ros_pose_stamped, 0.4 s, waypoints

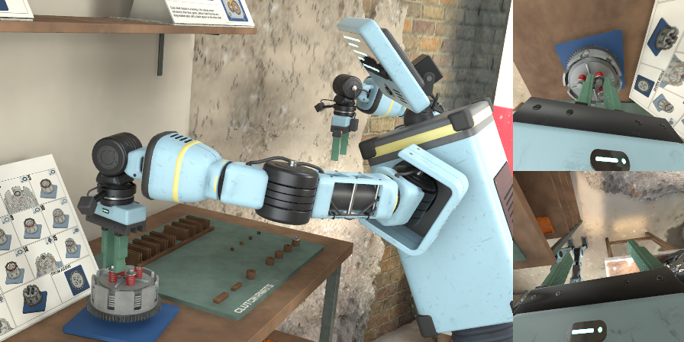R 417 -359 192, 0 0 -100, 11 -99 0, 100. L 493 632 123, 0 0 -100, 98 -18 0, 19. Base. Camera -226 1566 602, 42 -88 -24, -89 -45 9
right_pose: {position: {x: 0.4168, y: -0.3585, z: 0.1916}, orientation: {x: -0.998, y: -0.056, z: 0.001, w: 0.002}}
right_gripper: {position: 0.1002}
left_pose: {position: {x: 0.4933, y: 0.6325, z: 0.1233}, orientation: {x: 0.769, y: 0.639, z: -0.001, w: 0.001}}
left_gripper: {position: 0.0190}
base: {forward: 0.0000, left: 0.0000, turn_left: 0.000}

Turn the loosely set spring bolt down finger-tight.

right_pose: {position: {x: 0.4168, y: -0.3585, z: 0.1914}, orientation: {x: -0.998, y: -0.056, z: 0.001, w: 0.002}}
left_pose: {position: {x: 0.4934, y: 0.6324, z: 0.1237}, orientation: {x: 0.431, y: 0.902, z: 0.000, w: 0.001}}
